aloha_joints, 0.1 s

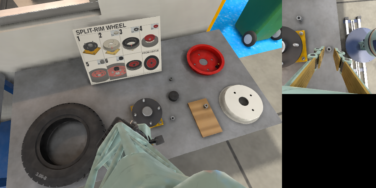R joints 4 21 138 -29 31 142, 478 -112 877, -12 -24 -96, -87 49 -2, 34. Torso joints 6. Base. Camera 450 -39 1575, 35 -23 -91, -52 -85 1
[0.062, 0.366, 2.403, -0.509, 0.533, 2.480, 0.20, 0.006, 0.000, 0.000, 0.000]

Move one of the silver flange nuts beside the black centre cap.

[0.121, 0.379, 2.375, -0.358, 0.549, 2.551, 0.20, 0.006, 0.000, 0.000, 0.000]
